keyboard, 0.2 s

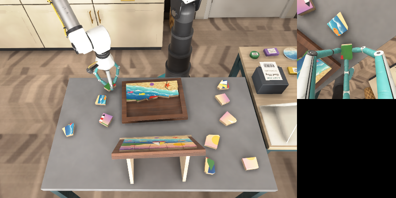R -199 884 687, 0 100 0, -31 0 95, 36, tips 0 -24 199, 22 13 199, -20 12 199. Base. Camera 1734, -1 83 56, 100 2 0

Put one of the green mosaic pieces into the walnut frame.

> d10 r16 s9 e4 x15
